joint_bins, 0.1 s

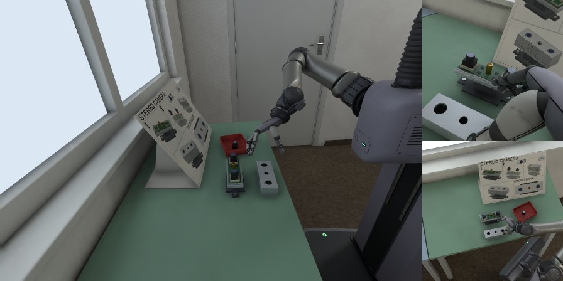R joints 126 54 59 140 56 42 -63, 403 18 95, -2 60 -80, 100 3 0, 81, tips 12 -10 103, 17 87 105, 3 89 105, -11 89 103. Torso joints 613. Base. Camera 484 576 458, 14 -86 -49, -99 -11 -10

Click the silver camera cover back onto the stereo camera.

118 120 130 127 113 131 141 240 128 135 129 128 120 129 128 121 128 128 120 128 128 128 128 128
